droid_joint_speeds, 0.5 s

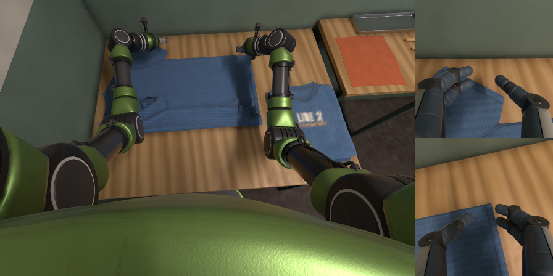R joints -1 28 80 42 -74 77, 764 -135 66, 61 1 -79, 1 -100 0, 36, tips 0 -27 146, 12 26 147, -12 26 147. L joints 15 30 69 56 -69 49, 807 297 66, 79 1 -61, 2 -100 0, 35, tips 0 27 146, 12 -26 146, -12 -25 147. Torso joints 551. Base. Camera 89 5 730, 34 2 -94, 7 -100 0

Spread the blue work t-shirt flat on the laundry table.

[0.00, 0.04, -0.08, 0.02, -0.05, -0.09, 0.71, 0.000, 0.000, 0.000, 0.000, 0.000, 0.000, 0.000, 0.000, 0.000, 0.02, 0.04, -0.07, -0.03, -0.01, -0.03, 0.72, 0.000, 0.000, 0.000, 0.000, 0.000, 0.000, 0.000, 0.000, 0.000, 0.000, 0.000, 0.000, 0.000]
